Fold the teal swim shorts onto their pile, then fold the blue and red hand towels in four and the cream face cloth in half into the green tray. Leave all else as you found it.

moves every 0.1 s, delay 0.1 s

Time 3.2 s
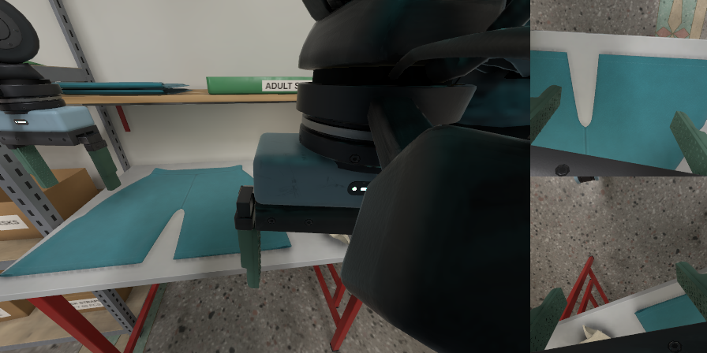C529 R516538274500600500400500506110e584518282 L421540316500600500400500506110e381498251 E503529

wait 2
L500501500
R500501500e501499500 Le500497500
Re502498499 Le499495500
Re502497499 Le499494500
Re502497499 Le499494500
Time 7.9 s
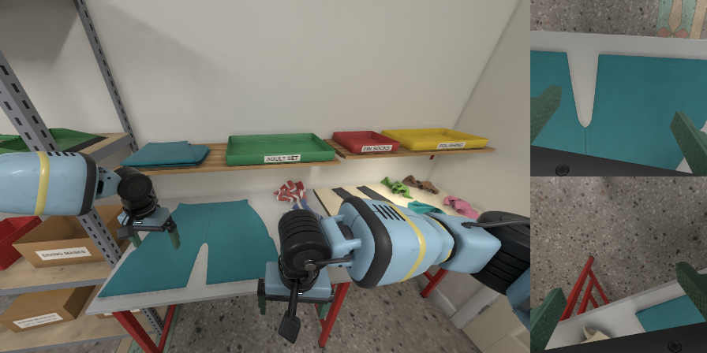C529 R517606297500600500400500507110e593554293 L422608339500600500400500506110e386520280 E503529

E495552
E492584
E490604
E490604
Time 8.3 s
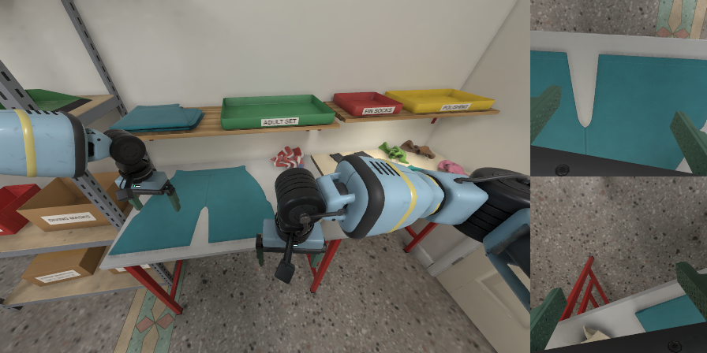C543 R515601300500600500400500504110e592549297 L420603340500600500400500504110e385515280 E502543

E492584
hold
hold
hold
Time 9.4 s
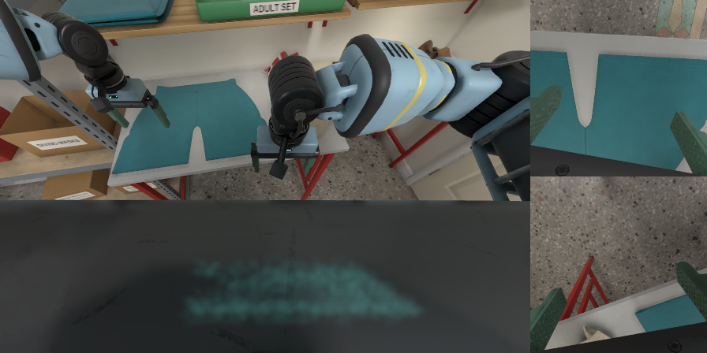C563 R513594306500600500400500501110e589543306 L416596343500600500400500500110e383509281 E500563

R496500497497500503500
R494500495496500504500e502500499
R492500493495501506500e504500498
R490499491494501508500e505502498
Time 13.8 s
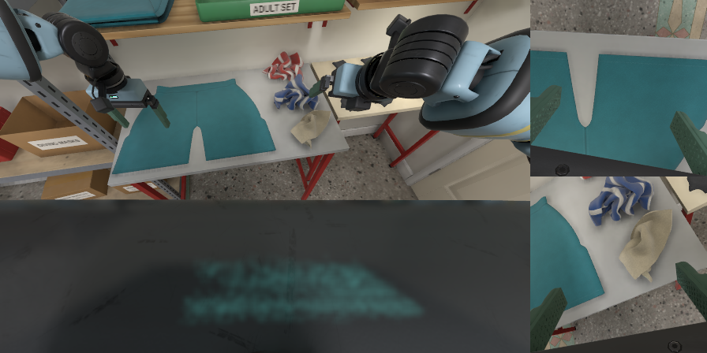C563 R546573345488577563599515500110e622551286 L416597343500600500400500500110e383509281 E500563

R507506474486500494500e499496502
R508505476488499495500e500497501
R507503479489499495500e500497501
R507502481491499495500e499498501
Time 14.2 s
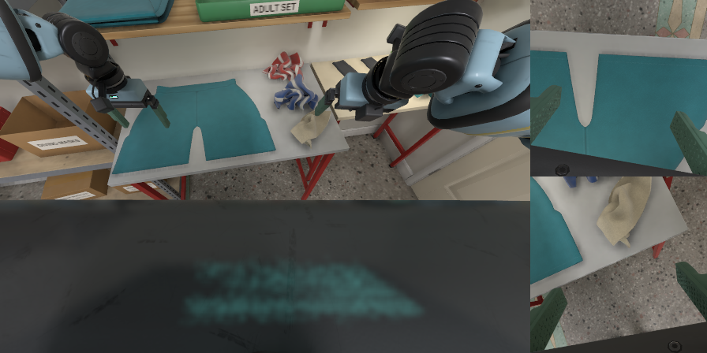C563 R549576333494588546600507499110e622550286 L416597343500600500400500500110e383509281 E500563

R505501484493499496500
R505503487493499497500
R504501490495499497500
R503500493497500498500
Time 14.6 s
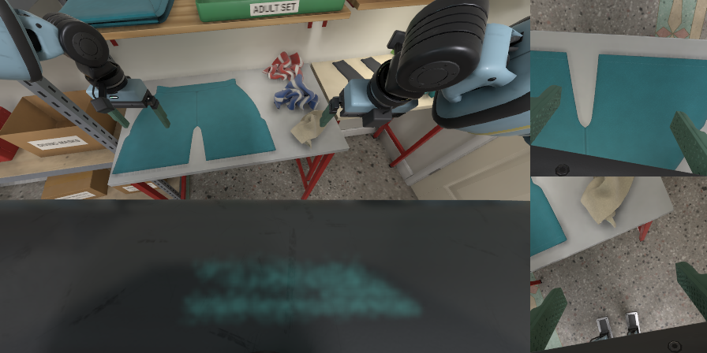C563 R552577327499593536600502500110e622549286 L416597343500600500400500500110e383509281 E500563

R501500496498500499500
hold
hold
hold
L499500500
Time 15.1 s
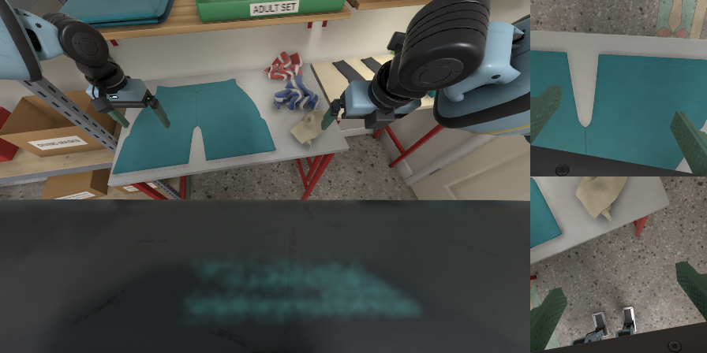C563 R552577325500594534600500500110e622549287 L416597343500600500400500500110e383509281 E500563

L498499500
L495498499500501501500
L491496498501501501500
L488494497501501501500
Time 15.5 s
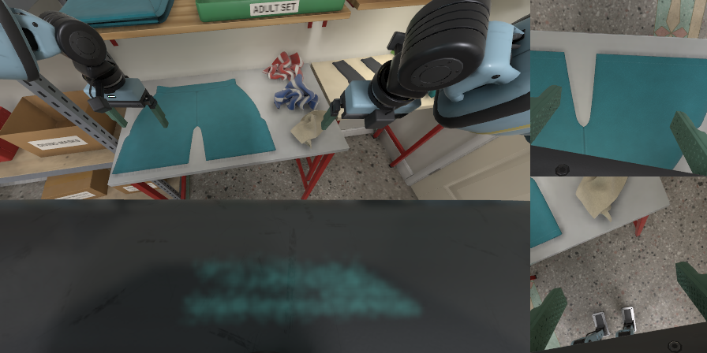C563 R552577325500594534600500500110e622549287 L414596343499600500400499501110e383509281 E500563

L484492497501502502500
L481491496501502502500e494493489
L479491494501503502500e493491486
L477489492501503502500e491494485
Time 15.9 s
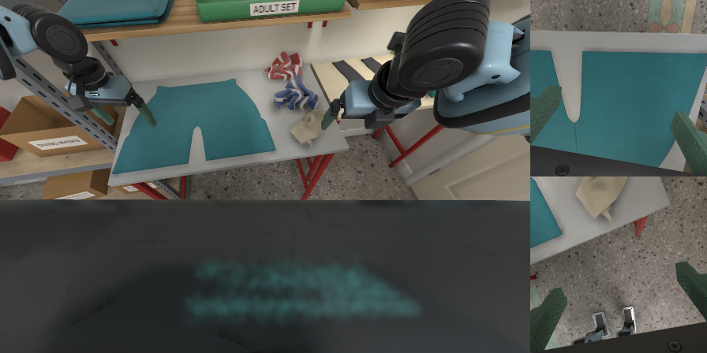C563 R552577325500594534600500500110e622549287 L407592341497600502400497504110e380507277 E500563

L474489491501503502500e489495482
L472489489501504502500e488496480
L473489487500504502500e488497479
L473490485500504501500e487499477
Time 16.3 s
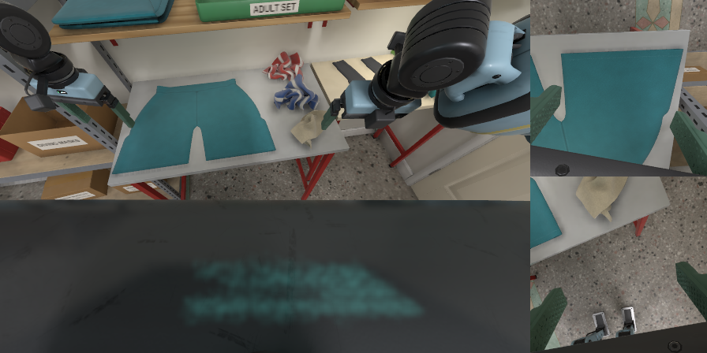C563 R552577325500594534600500500110e622549287 L396588337494600504401494509110e375505268 E500563

L472491483500505501500e486499474
L474493481500506500500e486501473
L476495480500507499500e486504472
L478498479500508499500e486508472
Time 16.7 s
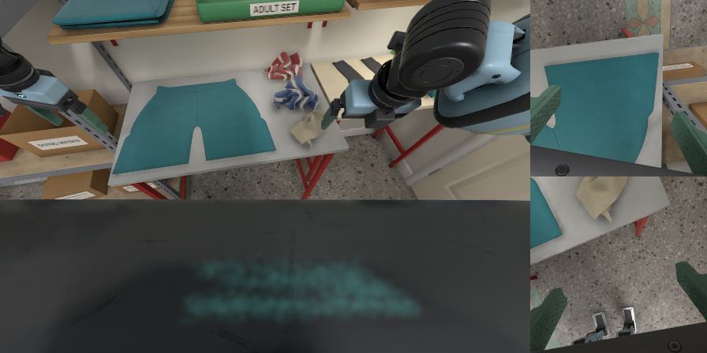C563 R552577326500594534600500500110e622549287 L384584329495600505402494517110e369505257 E500563

L482499479500509499500e487510473
L486502479500509498500e487514474
L491506480500510497500e488516475
L495508482500512496500e489519478
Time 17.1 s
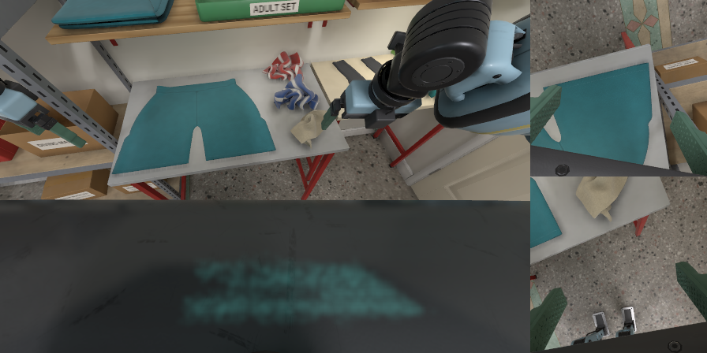C563 R552577325500594534600500500110e622549287 L377584320499600506405497531110e363510245 E500563

L500510482500514495500e490523480
L505511485501516495500e491525482
L510513487501518495500e492528485
L514513491502520496500e494529490
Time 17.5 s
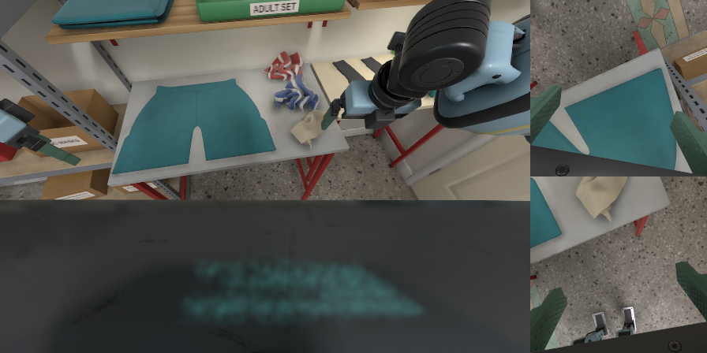C563 R552577325500594534600500500110e622549287 L378589313507600507414503552110e358520236 E500563

L517514493502523497500e496531496
L521513496503526497500e497531500
L524511499504529498500e499531504
Re499501501 L527510501504530499500e500533507
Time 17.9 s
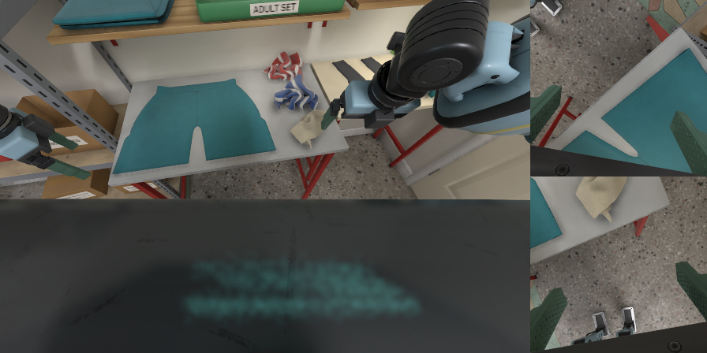C563 R552577326500594535600500500110e622549287 L386595311515599507439503579110e356533233 E500563

L530509504505531499500e502533511
L534502508507533500500e504528516
L535504508506533501500e505526519
L535499510507532502500e507522523
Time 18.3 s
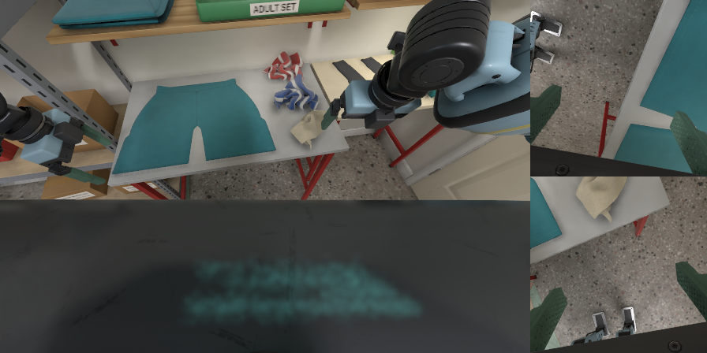C563 R552577325500594534600500500110e622549287 L399597313518598507482496598110e357546238 E500563

L535497510507532502500e508518524
L535494510508532503500e509514526
L534492510509532505500e510511527
L533491510509531506500e511509528
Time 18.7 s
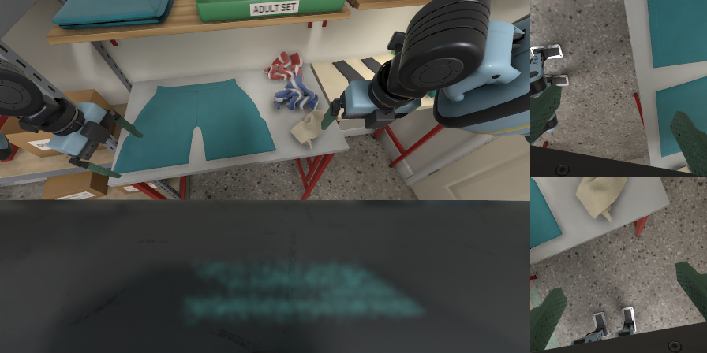C563 R552577325500594534600500500110e622549287 L414595317518598509531485594110e360554248 E500563

L531488510509529506500e512504528
L530488509508528506500e512502527
L528487508508527507500e512499526
L526487507508526508500e512497525
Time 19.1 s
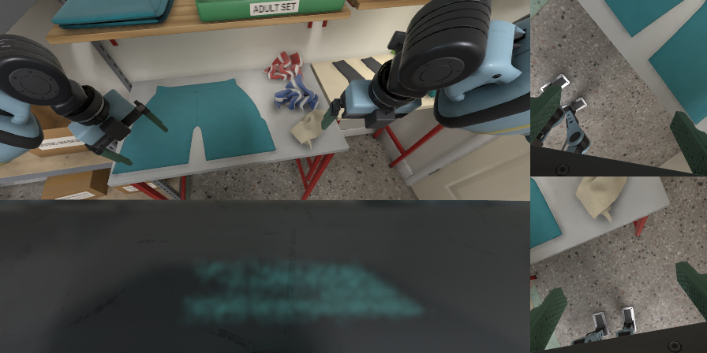C563 R552576325500594534600500500110e622549287 L428590321513598515570480568110e365557260 E500563

L524486506508524508500e512495524
L522486505508522508500e512494522
L519487504507520508500e511493519
L517487503506518508500e511492518
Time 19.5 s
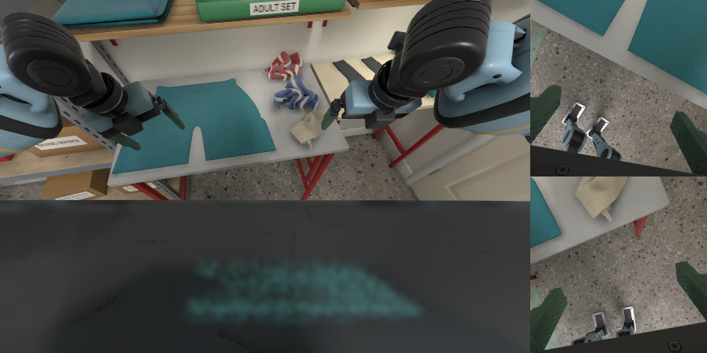C563 R552576325500594534600500500110e622549287 L438584323507597523592484537110e371554271 E500563

L515489503506516508500e510491516
L513490503505515507500e509492514
L511490502504513506500e508492511
L509492501504510506500e507494510
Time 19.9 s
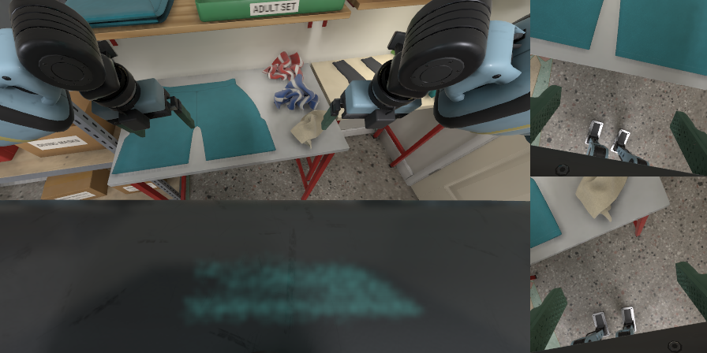C563 R552577325500594534600500500110e622549287 L444579325503596530599493513110e375551278 E500563

L507494501504508505500e505494507
L505496501502506503500
L504496501501504502500
hold
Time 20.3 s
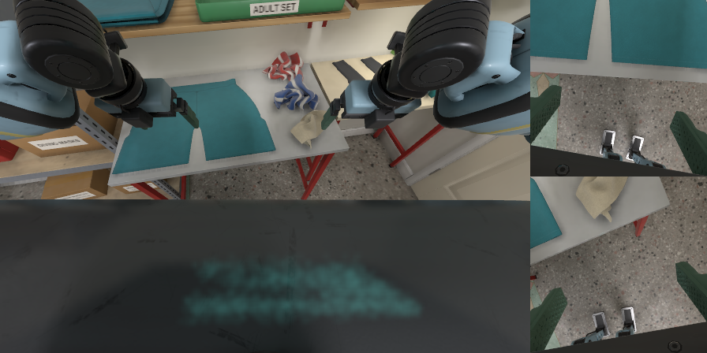C563 R552577326500594534600500500110e622549287 L447577325500594534600499501110e377549281 E500563

hold
L499500500501500500500
hold
L500500500
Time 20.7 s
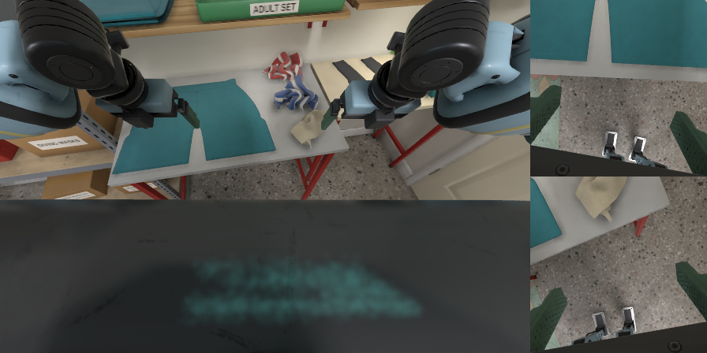C563 R552577326500594534600500500110e622549287 L447577325500594535600500500110e378549282 E500563

R500501500 L501501500499500500500
R500507500499500500500e499510502 L501507500e501508503
R500515500e499521505 L500514500499500500500e501519505
R500521500499500500500e499529507 L499521500e501529507
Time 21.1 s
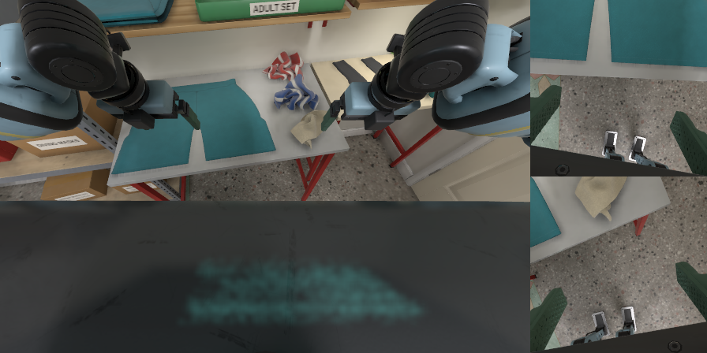C563 R552578324500594533600500500110e622549286 L447578324500594534600500500110e378548281 E500563

R500522500e499531507 L500523500e501532507
R500526500e499532506 L500526500500500500500e501533506
R500524500e499530506 L500524500e501530505
R500520500e499527506 L500520500e501527505
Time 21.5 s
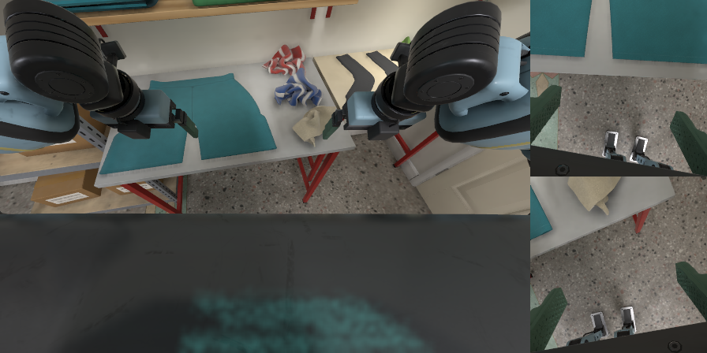C563 R552578318500595533600500500110e622551283 L447578318500594533600500500110e378551278 E500563

R500519500e499525506 L500519500e501525505
R500521500e499526505 L500521500e501526504
R500520500e499525504 L500521500e501525504
R500519500e499523504 L500519500e501524504
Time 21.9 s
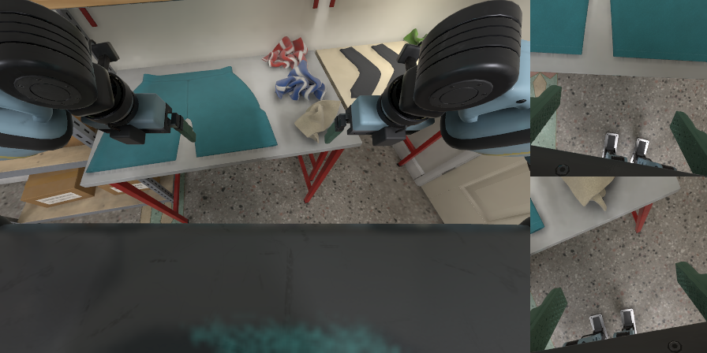C563 R552576314500594533600500500110e621552281 L447576314500594533600500500110e378552276 E500563

R500519500e499523504 L501518500e501523504
R500520500e499523503 L501520500e501523503
R500518500e499521503 L500519500e500522502
R500518500501500500500e499521503 L500518500501500500500e500522502
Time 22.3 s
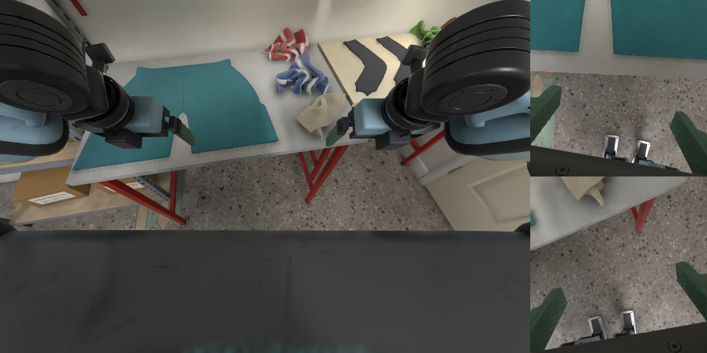C563 R552575312500594533600500500110e621553279 L447575312500594533600500500110e379553275 E500563

R500517500e499521503 L500517500e501522503
R500513500e498519505 L500513500e501519504
R500507501e498511504 L500507500e501512504
hold
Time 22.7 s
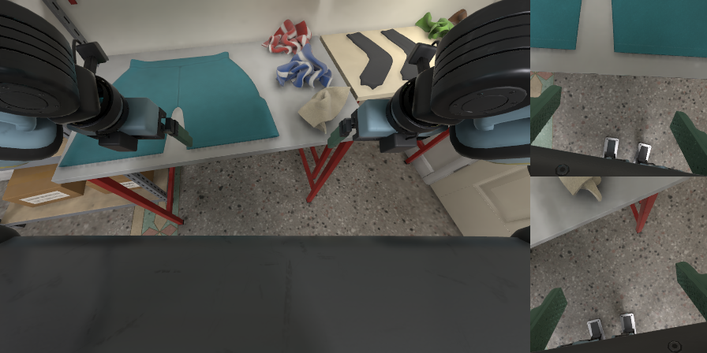C563 R552573309500594534600500500110e621553279 L447573309500594534600500500110e379553274 E500563

R500500500 L500500500
hold
hold
hold
B501501500
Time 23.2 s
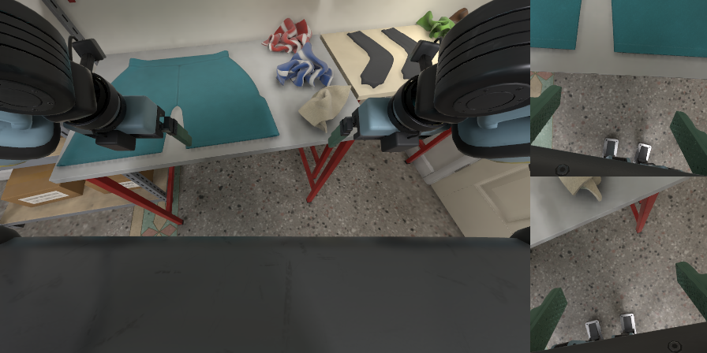C563 R552572309500594534600500500110e620554279 L447572309500594534600500500110e380554274 E500563

B503504502
B506508503
B509513505
B512518507
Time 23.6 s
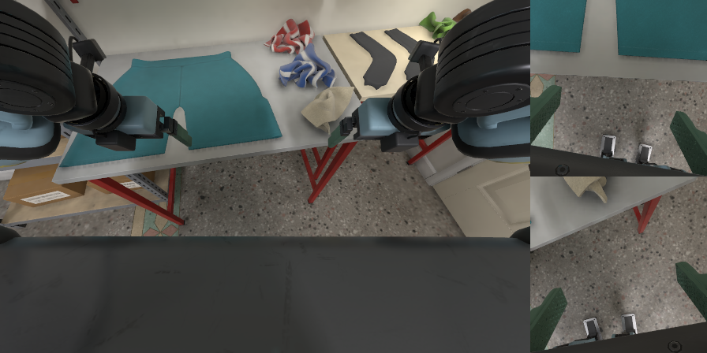C563 R552572309500594534600500500110e621554279 L447572309500594534600500500110e380554274 E500563

B515522508
B518525509
B520528511
B521531512
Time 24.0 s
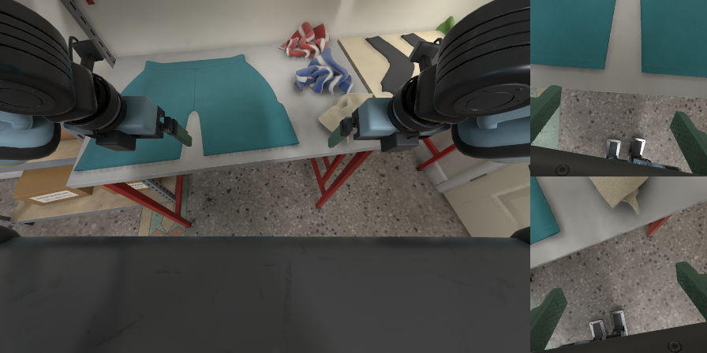C563 R552572309500594534600500500110e622554278 L447572309500594534600500500110e381554274 E500563

B523534512
L499500500 B524536513
B525537514
B526538514
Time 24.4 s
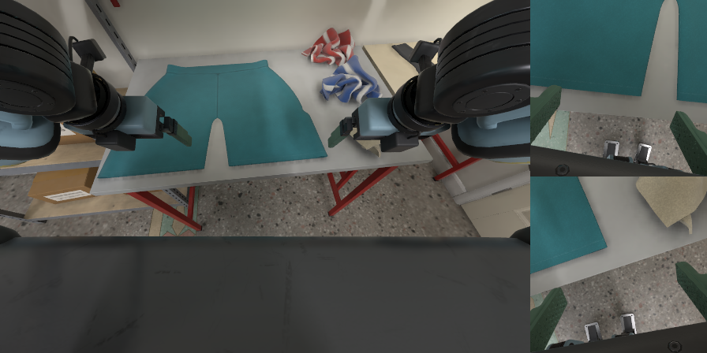C563 R552572309500594534600500500110e623554277 L447572309500594534600500500110e382554273 E500563

B526538514
B526538514
B525536514
B524535514
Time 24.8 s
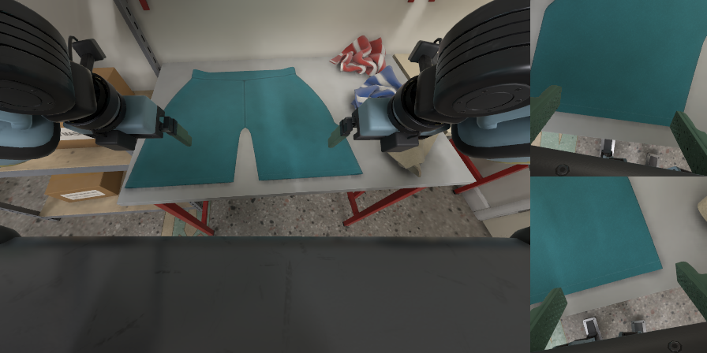C563 R552572309500594534600500500110e623554277 L447572309500594534600500500110e382554273 E500563

B523533513
B521531511
B519528510
B517525509
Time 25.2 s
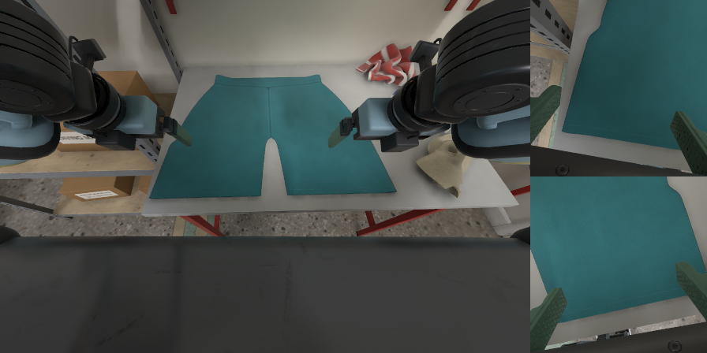C563 R552572309500594534600500500110e622554277 L447572309500594534600500500110e381554273 E500563

B515521508
B512516507
B509512505
B506508503
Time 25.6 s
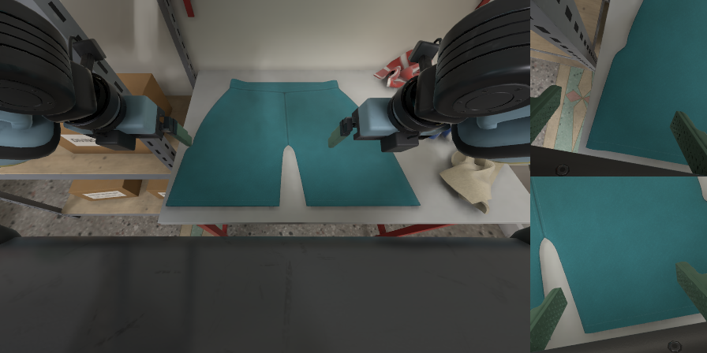C563 R552572309500594534600500500110e621554278 L447572309500594534600500500110e380554274 E500563

hold
hold
hold
R490502498501498500496e496496505 L499499498
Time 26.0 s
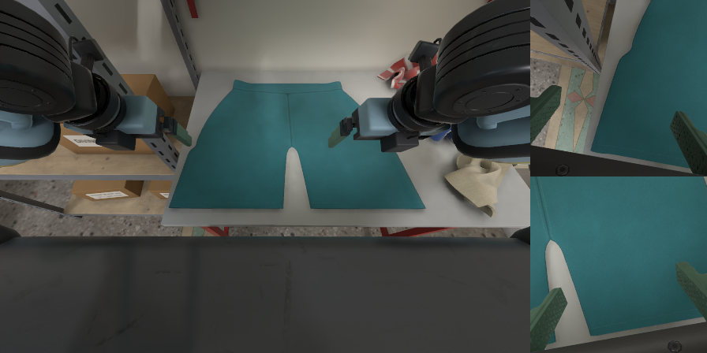C563 R552572309500594534600500500110e620554279 L447572309500594534600500500110e379554274 E500563

R479503496502496500491e491491510 L496499496499500500500e495493497
R474504495502496501500e488490513 L495499495498500500500e492489495
R473505494502496501495e486489514 L495498495e492489495
R471505494503495501500e484486515 L494498495498500500500e492491494
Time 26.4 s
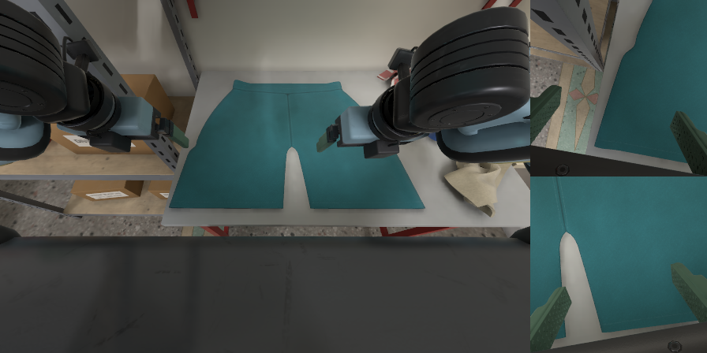C563 R544574308498593536600501505096e617551283 L446572308500595532600500500110e378551273 E500563

R469505494503494501494e483483516 L493498494e491491492
R468506494503494501500e481481516 L491498494498500500500e490490490
R467507494503494501493e476487516 L490498494498501500500e490491489
R465507493503494501500e471497516 L489498494498501500500e489491488
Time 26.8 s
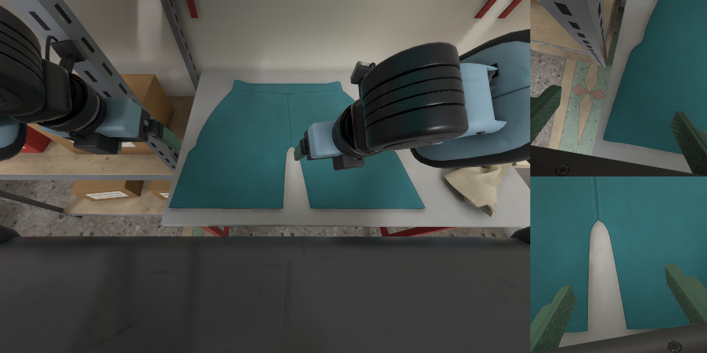C563 R530577305493591540599501514084e609544290 L442571305500595530600500500110e374547270 E500563

R464508493503494501494e469498516 L488499494498500500500e488491486
R463508493503493501500e468499515 L487498494498500500500
R462508493504493501493e465502513 L486499494497500500500
R461509493504493502500 L485499494
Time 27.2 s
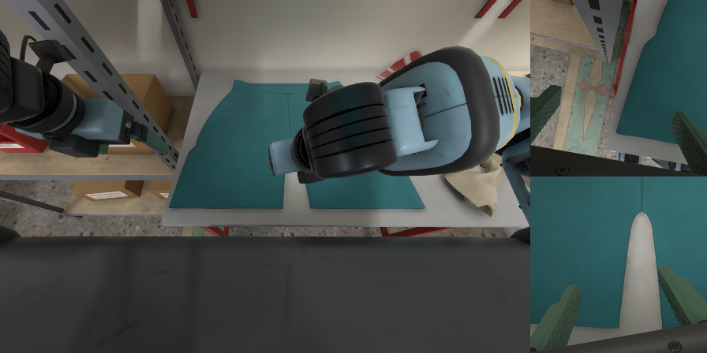C563 R514580302488589543597501523071e595542297 L437570302500596527600500499110e369543264 E500563

R461509493503493502497 L484500494498500500500
R461509493503494501500 L483500494498500500500
R461509493503495501497 L482499495
R462510493502495501500 L481500495
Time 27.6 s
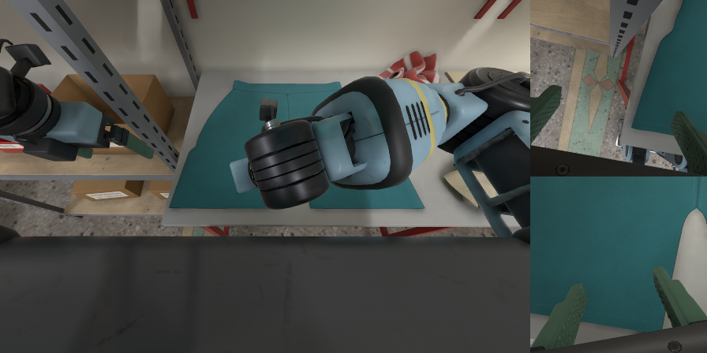C563 R497584299483587547595501532064e579545301 L430570300500597524600500499110e365542256 E500563

R463510493502495501497 L479500495499500500500
R463510494503496501500 L478500495
R463510494503496501497 L477500495
R465510494502495501500 L477500496499500500500
